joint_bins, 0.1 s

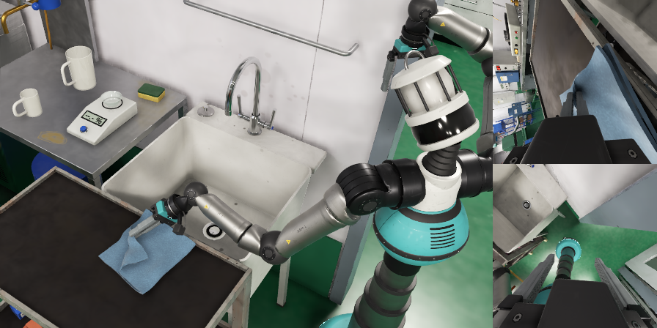R joints 123 26 -77 90 -58 115 -106, 334 -61 1287, 0 0 -100, 0 -100 0, 80. L joints 5 34 37 77 -17 -68 -28, 275 714 901, 4 80 -60, 14 -60 -79, 6. Torso joints 292. Camera -708 677 2072, 70 -21 -68, -24 -97 4

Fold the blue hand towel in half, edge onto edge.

128 128 128 128 128 128 128 255 127 128 129 129 128 127 128 57 128
